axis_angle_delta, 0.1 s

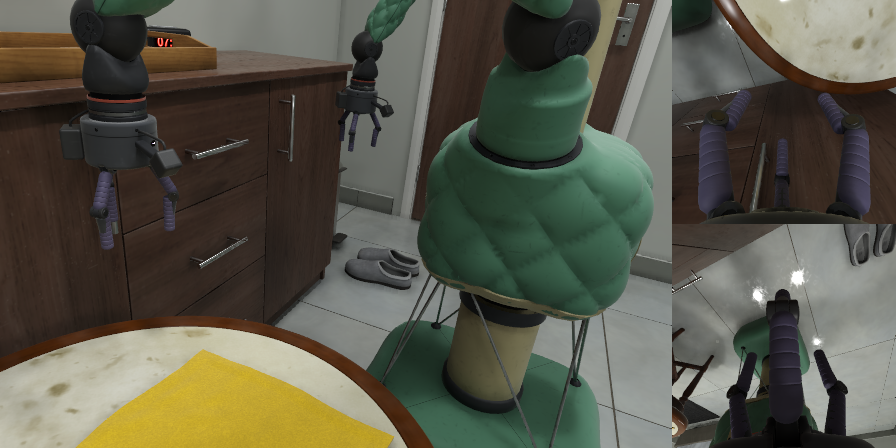R 456 -236 622, 4 -4 -100, 18 -98 4, 89. L 465 502 644, 0 0 -100, -26 97 0, 83. Camera 2 898 912, 36 -84 -40, -90 -43 9

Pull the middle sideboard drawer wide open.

right position: 1.1 5.8 -1.3; rotation: -0.16 -0.21 0.96 11.9; gripper: 8.5
left position: -2.3 0.7 -0.8; rotation: 0.00 0.00 1.00 19.0; gripper: 7.6
